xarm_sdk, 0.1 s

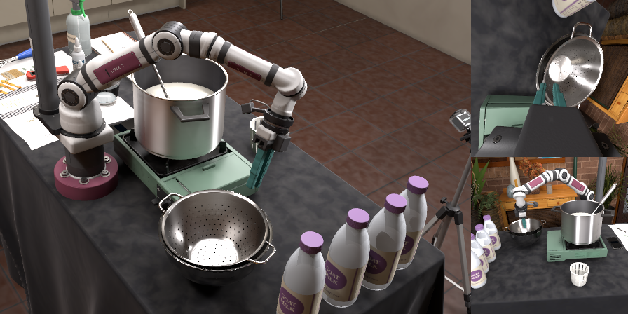R 217 -434 195, -36 -5 -93, -92 -16 37, 14. Camera -521 -1207 1044, 53 61 -59, 79 -61 7
arm.set_servo_cartesian([217.4, -433.6, 195.2, 158.5, 0.6, -80.2])
arm.set_gripper_position(146)

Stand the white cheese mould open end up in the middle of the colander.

arm.set_servo_cartesian([217.3, -432.7, 201.2, 158.3, 0.7, -80.2])
